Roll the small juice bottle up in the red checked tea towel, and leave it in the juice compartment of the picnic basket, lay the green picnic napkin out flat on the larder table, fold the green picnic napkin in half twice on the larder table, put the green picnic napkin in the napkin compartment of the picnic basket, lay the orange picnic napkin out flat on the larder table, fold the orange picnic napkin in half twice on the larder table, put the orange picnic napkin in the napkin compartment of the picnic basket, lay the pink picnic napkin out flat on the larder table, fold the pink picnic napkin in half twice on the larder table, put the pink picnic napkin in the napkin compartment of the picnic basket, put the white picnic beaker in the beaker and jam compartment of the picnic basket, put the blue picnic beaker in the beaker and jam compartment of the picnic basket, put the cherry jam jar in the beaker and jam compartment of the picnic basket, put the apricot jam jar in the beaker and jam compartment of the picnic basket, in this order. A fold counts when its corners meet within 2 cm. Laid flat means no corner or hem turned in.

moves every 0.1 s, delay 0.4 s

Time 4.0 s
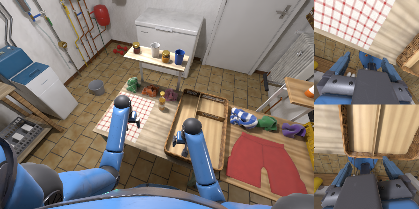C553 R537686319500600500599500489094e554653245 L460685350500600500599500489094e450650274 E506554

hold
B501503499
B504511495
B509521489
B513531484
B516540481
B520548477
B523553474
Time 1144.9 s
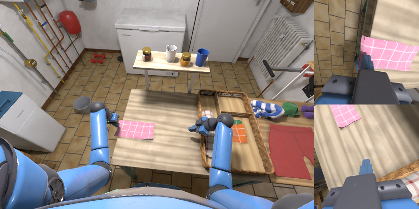C553 R550689345449584521540501592000e558651256 L436701359521598507597480490000e442648278 E506554

R500501499 Le500505501
hold
hold
R499500500500499500500 L500500500500500499540
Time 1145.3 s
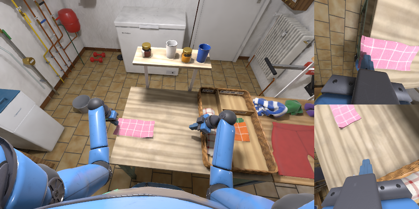C553 R550683345449583521540501592000e559651257 L436695360521598507597480490000e442649278 E506554

R497500501 L499500500500500498540
R492500502500498501500 L498499500501500496540
R486501504501497502500 L497498500501499493540
R481501506501496503500 L496498500502498490540
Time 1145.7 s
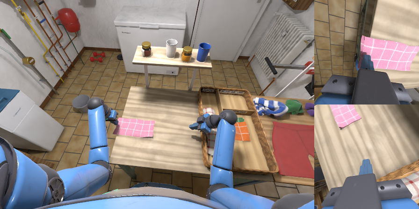C553 R550682345449583521540501592000e559651257 L436694359521597507597479490000e442649279 E506554

R477501507501495503500 L494498501502498487535
R472500508502495503500 L493498501502498485500
R470501509502494504500 L493497501503498484500
R470501508501494505500 L492497500503498484500
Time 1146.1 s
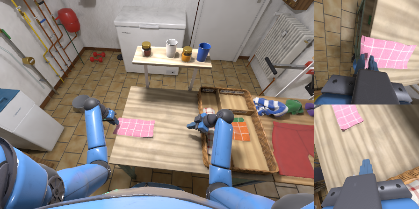C553 R545682346447582520536501593000e558651258 L435694360529595508595471490022e440649279 E506554

R470500508501494505500 L492496501503498484500
R472502509502494505500 L493498501503498484500
R474504510502495505500 L494502500502497484500
R477507509502496506500 L496506501502497484500
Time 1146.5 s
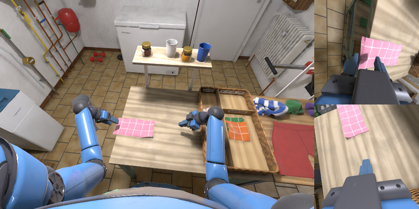C553 R533683350441579516528501596000e557651261 L432693360550585513586450492050e436648280 E506554

R479510509502497507500 L498511502502496484500
R480512509502498508500 L500514501501496483500
R482513509501499508500 L500515501501496483500
R484514508501499508500 L499514501501496485500
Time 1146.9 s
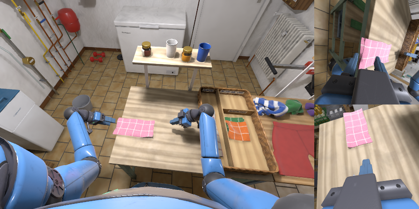C553 R520685354432573513519501598000e556649267 L429694360571568518569428493050e430647282 E506554

R485512508502498507500 L498512501501496487500
R487510506501499506500 L498510501501497489500
R491508505501500504500 L499508500501498491500
R495505503501500502500 L500505500500498495500
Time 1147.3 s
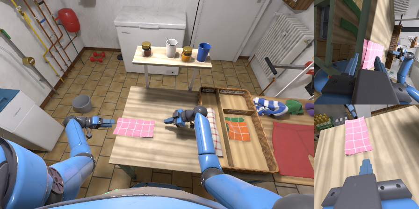C553 R512690358425565512517501599000e555648271 L429699361584549523552414495050e425644286 E506554

R498501501500499501500
L500500499500500500500
hold
R500500500 L500500500
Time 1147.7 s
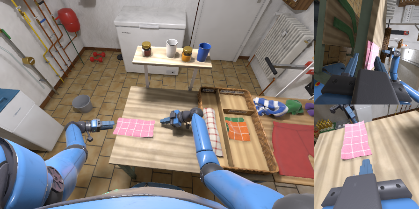C553 R507694361420558512515500599000e555647275 L428703361590535528537407496050e418639292 E506554

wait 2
R501499499
R502497498500501500500 L501500500
R504493497500502498500 L502500500
R507488495499503496500 L503500501500500499500
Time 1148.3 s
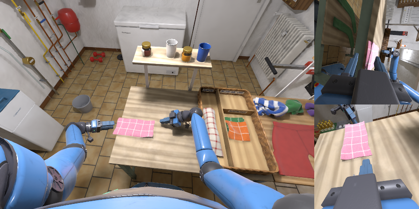C553 R507694361419558511514501599000e555646276 L428704361590534528537407496050e417638293 E506554

R511481491499505494500 L505500501
R515474489499507492500 L507500502500500498500
R519472488498509492500 L508500501
R522473487497510493500 L508499501500500499500
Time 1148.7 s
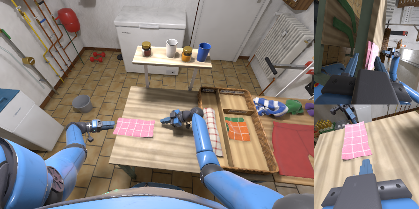C553 R508692360421560513516500599000e555647274 L429704362590534528537407496050e417638293 E506554

R524475486497512495500 L507500500
R526478486497513497500 L505500500
R528481485497514498500 L505499500
R529483485497515498500 L505499499
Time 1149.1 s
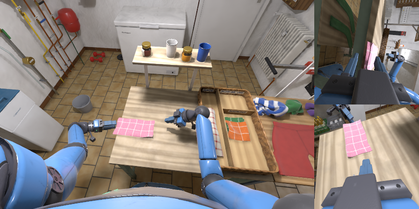C553 R517680355432570521530501595000e555650263 L432704362591532528534406496050e418638294 E506554

R530484485496515498500 L505499499500500499500
R531483485496516498500 L505499499
R533483485497516498500 L505500500
R535484484497516498500 L505500500
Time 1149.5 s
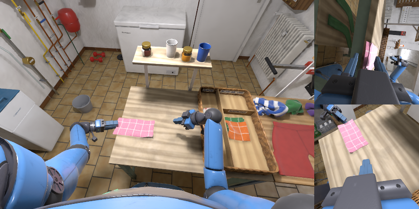C553 R527672349439573531548503588000e556652256 L434704362591532528534406496050e420639293 E506554

R535485484497516498500 L504499500
R535487484497516498500 L503498499
R535491484497514499500 L501497500
R535495484497513499500 L500496500
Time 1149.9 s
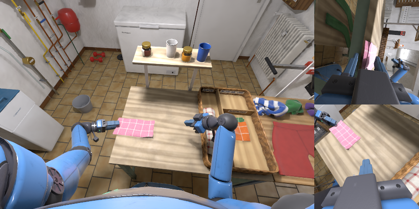C553 R544663341452577542570505571000e555653246 L437704362591531528533406496050e422641291 E506554

R536497484497514498500 L500495500
R538498483497514498500 L500496500
R539499483497514498500 L500496500
R538499483497514498500 L500495500
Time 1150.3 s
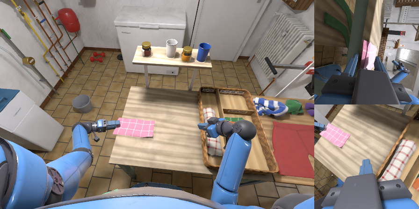C553 R557659334462579548583506556000e554653243 L437703362591531528533406496050e423642290 E506554

R537498483497514498500 L499495500
R534498484497513498500 L499495500
R526499488497510498500 L500496500
R518499492498507499500 L500497500
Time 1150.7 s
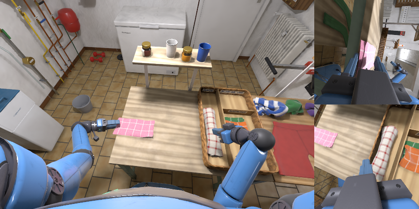C553 R574658326475582551593506536000e553653240 L437701362591531528533406496050e424643289 E506554

R511500495499504500500
R505500498500502500500
R502500500500501499500
hold
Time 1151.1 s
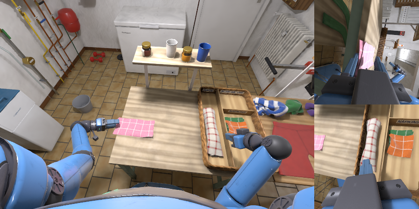C553 R587657320486585551598505519000e552653240 L437699362591531528533406496050e424643288 E506554

hold
L500499500500500500496
hold
L499500500500500501496
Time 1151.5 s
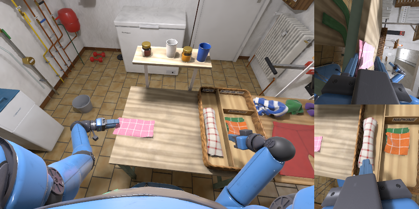C553 R589657319488585551599504516000e552653240 L437699362591531528533406496050e424643288 E506554

L499501499
L499502499500500500500
L500502499500500500496
L499501500
L499501500500500500496
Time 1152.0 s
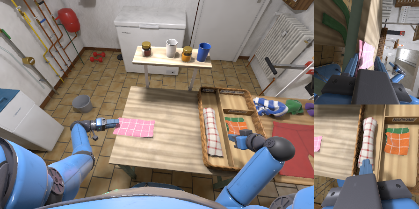C553 R589657319488585551599504516000e552653240 L437699362591532528534406496047e425643287 E506554

L499501500
L499502499500500500496
hold
L500500500500500500496
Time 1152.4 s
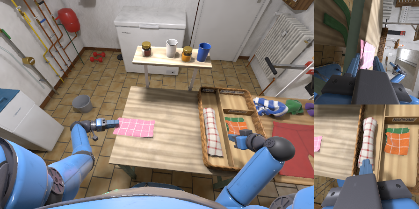C553 R589657319488585551599504516000e552653240 L437700362591532528534406496038e424643288 E506554

hold
L500499500500500500496
hold
L500500500500500500496
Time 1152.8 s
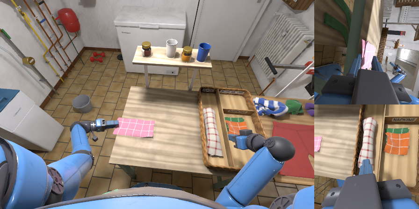C553 R589657319488585551599504516000e552653240 L436700362591532528534406496034e424643288 E506554

hold
L500500500500500500496
hold
L500499500500500500496
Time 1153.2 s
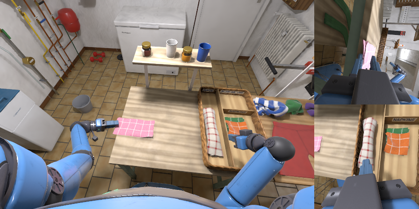C553 R589657319488585551599504516000e552653240 L436700362591532528534406496026e424643288 E506554

hold
L500500500500500500496
hold
L500500500500500500497
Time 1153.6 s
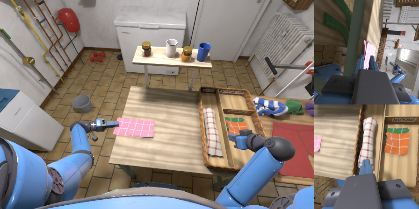C553 R589657319488585551599504516000e552653240 L436700362591532528534406496018e424643288 E506554

hold
L500500500500500500497
hold
hold
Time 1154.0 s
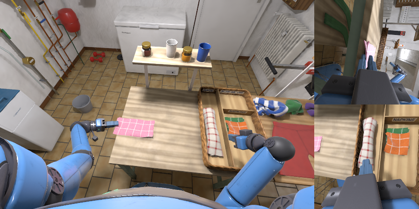C553 R589657319488585551599504516000e552653240 L436700362591532528534406496010e424643288 E506554

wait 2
L500499499500500500505
hold
L501498500500500501500
L502494500501500503500
L503491499501500505500
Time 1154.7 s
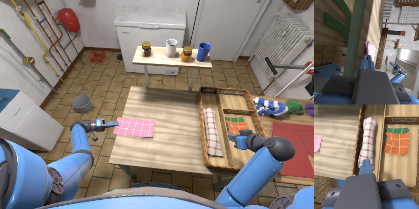C553 R589657319488585551599504516000e552653240 L436700362591532528534406496002e424643288 E506554

L504488499501500506500
L505486499501500508500
L506485499501500510500
L508484499501500511500
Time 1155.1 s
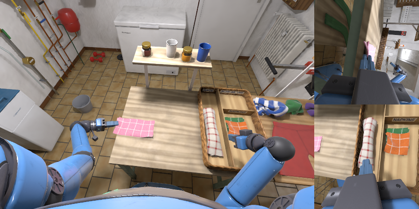C553 R589657319488585551599504516000e552653240 L437699362590534528536407496002e425644286 E506554

L509484498501500512500
L510485498501500513500
L512486498502501514500
L512486498502501514500
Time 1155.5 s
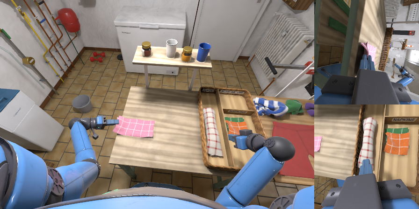C553 R589657319488585551599504516000e552653240 L439693361585545529548412495002e431648279 E506554

L511487498502500514500
L511488498501500513500
L512491498501500514500
L513493498502500515500
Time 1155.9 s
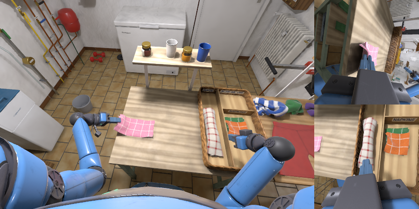C553 R589657319488585551599504516000e552653240 L443687360574560530565424493002e438650273 E506554

L514493498502500515500
L515494498501500514500
L515495499501500514500
L515495499502500515500
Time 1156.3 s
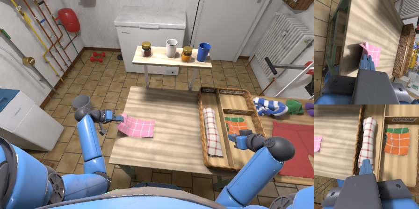C553 R589657319488585551599504516000e552653240 L448681360559574531580440491002e442652268 E506554

L515495499502500515500
L515494499501500515500
L515495499501500515500
L514497498502501514500
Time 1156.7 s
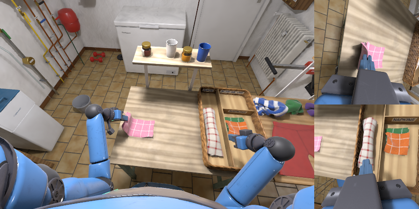C553 R589657319488585551599504516000e552653240 L455679359541585533591460490002e445652264 E506554

L514500498501501514500
L514502498501500514500
L514504498502500515500
L514505498502500515500
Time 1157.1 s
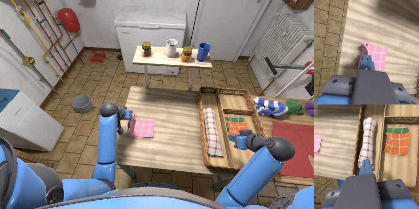C553 R589657319488585551599504516000e552653240 L462676358519591536598483490002e448652263 E506554

L514504498501500515500
L514504498501500515500
L515505498502500515500
L515505499502500515500
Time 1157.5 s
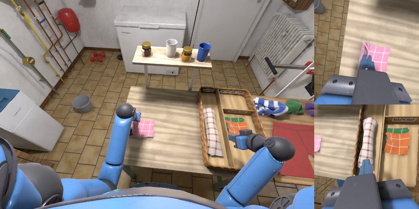C553 R589657319488585551599504516000e552653240 L468677357499592538599506489002e450652263 E506554

L514506499501500514500
L513507498501500514500
L513508498501500514500
L513511497501500514500
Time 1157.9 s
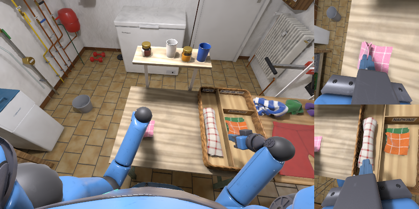C553 R589657319488585551599504516000e552653240 L475680356475588541594532490002e454652266 E506554

L513513498502500514500
L512514499502500514500
L511514499501500512500
L511515499500501510500
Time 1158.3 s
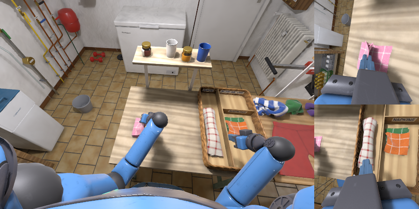C553 R589657319488585551599504516000e552653240 L481682356458580542586550490002e458651268 E506554

L510515499501501508500
L508514499501500506500
L506511499500500505500
L505508500500500504500
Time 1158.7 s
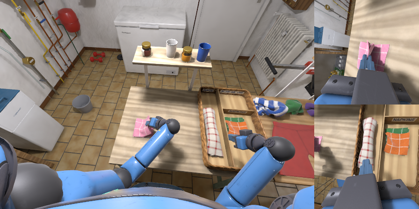C553 R589657319488585551599504516000e552653240 L486689355442568544574567492002e464649272 E506554

L502505500
L501502500
L500501499500500500500
hold
